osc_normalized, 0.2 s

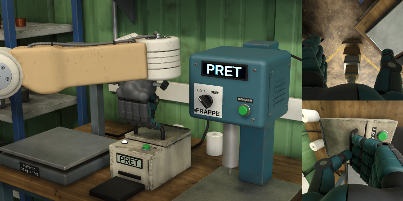R 443 -627 1055, 23 -23 -94, -67 66 -33, 0, tips 0 -15 179, 43 9 182, 14 9 182, -14 9 182, -43 9 182. L 657 -24 1230, 0 0 -100, 0 -100 0, 156, tips 0 97 180, 43 -93 183, 14 -93 183, -14 -93 183, -43 -93 183. Camera -1014 -406 1504, 96 -15 -25, -16 -99 -2

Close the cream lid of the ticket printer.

[0.003, -0.001, -0.002, 0.000, 0.000, 0.000, 0.94, 0.000, -0.014, -0.001, 0.000, 0.007, 0.000, 0.000, 0.007, 0.000, 0.000, 0.007, 0.000, 0.000, 0.007, 0.000, 0.006, -0.001, 0.002, 0.000, 0.000, 0.000, -1.00, 0.000, 0.000, 0.000, 0.000, 0.000, 0.000, 0.000, 0.000, 0.000, 0.000, 0.000, 0.000, 0.000, 0.000, 0.000]
